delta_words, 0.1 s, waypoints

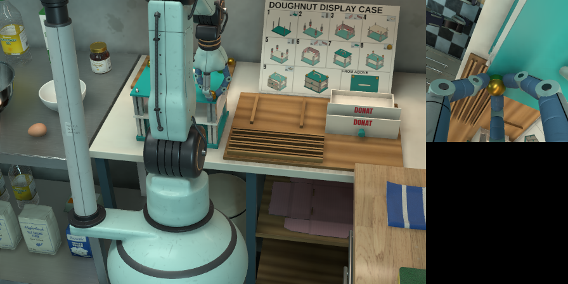R -35 905 1381, 0 100 1, 23 -1 97, 19, tips 0 -19 146, 15 8 145, -15 9 145. Base. Camera 1088, -2 61 79, 100 3 0

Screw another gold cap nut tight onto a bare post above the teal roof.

R right 1 near 1 cw 33 close 14t500510495i487494494m511489493 B500500500
